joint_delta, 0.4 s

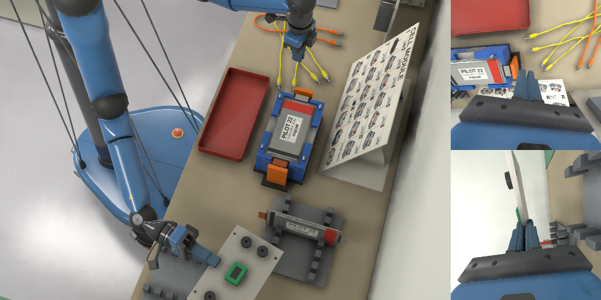R joints 54 2 67 -66 44 -31, 494 -547 140, 97 -26 1, 1 0 -100, 8. L joints -14 19 96 0 -113 -1, 536 99 198, 5 -1 -100, 27 96 0, 4. Torso joints 802. Base. Camera 704 -1035 1677, -16 46 -87, 95 31 -2

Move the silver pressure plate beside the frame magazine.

R620483475465619496493 L501499501500500499503 B500500500
